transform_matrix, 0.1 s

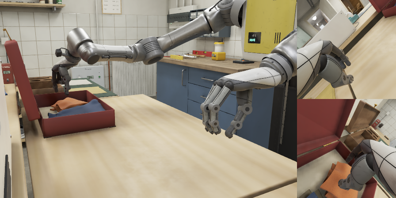R 792 -398 90, 6 -1 -100, 45 -89 3, 35, tips 13 16 134, 16 86 136, 7 47 80, -11 44 71. L 533 312 123, 34 2 -94, -93 18 -33, 26, tips 15 -30 134, 25 -72 135, 6 -72 135, -11 -72 132. Base. Camera 867 747 311, -36 -90 -23, -93 37 -1
right matrix: 0.893 0.447 0.056 0.792 0.448 -0.894 -0.010 -0.398 0.046 0.034 -0.998 0.090; gripper: 0.035; thumb: 0.013 0.016 0.134; index: 0.016 0.086 0.136; middle: 0.007 0.047 0.080; ring: -0.011 0.044 0.071
left matrix: -0.165 -0.926 0.339 0.533 -0.983 0.184 0.023 0.312 -0.084 -0.329 -0.941 0.123; gripper: 0.026; thumb: 0.015 -0.030 0.134; index: 0.025 -0.072 0.135; middle: 0.006 -0.072 0.135; ring: -0.011 -0.072 0.132
base: 0.000 0.000 0.000

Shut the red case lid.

right matrix: 0.837 0.541 0.082 0.791 0.543 -0.840 -0.003 -0.397 0.068 0.047 -0.997 0.105; gripper: 0.049; thumb: 0.011 0.005 0.134; index: 0.016 0.097 0.136; middle: 0.007 0.047 0.079
left matrix: -0.165 -0.926 0.339 0.533 -0.983 0.184 0.023 0.312 -0.084 -0.329 -0.940 0.123; thumb: 0.015 -0.029 0.134
